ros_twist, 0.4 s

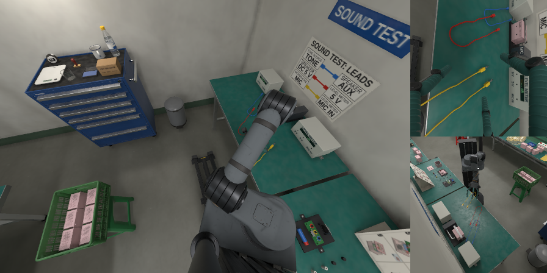R 523 -10 91, 67 -26 -70, 73 2 69, 128. Base. Camera 8 186 848, 51 14 -85, 26 -97 0

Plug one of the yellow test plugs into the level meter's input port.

twist: {linear: {x: -0.044, y: -0.116, z: 0.024}, angular: {x: 0.13, y: -0.42, z: -0.49}}
gripper: {position: 0.128}
cmd_vel: {linear: {x: 0.000, y: 0.000}, angular: {z: 0.000}}
